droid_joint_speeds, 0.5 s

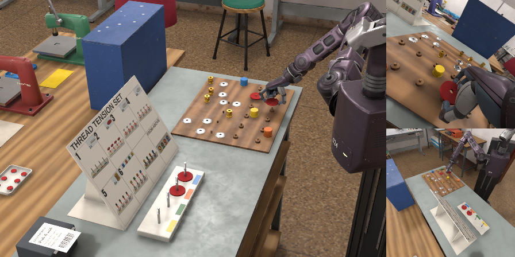R joints 56 143 -108 124 129 -6 -20, 134 -488 40, 12 17 -98, 83 -56 1, 26, tips 13 13 91, 13 67 91, 6 36 55, -8 34 50, -18 34 45. Torso joints 609. Base. Camera 834 1130 1127, -19 -80 -57, -97 25 -2

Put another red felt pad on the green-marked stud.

[-0.01, 0.05, 0.06, 0.01, 0.01, -0.06, 0.02, 0.86, 0.000, -0.004, 0.002, -0.001, 0.003, 0.003, 0.000, 0.002, -0.003, -0.002, 0.004, -0.004, 0.000, 0.000, 0.000, 0.000, 0.000, 0.000, 0.000]
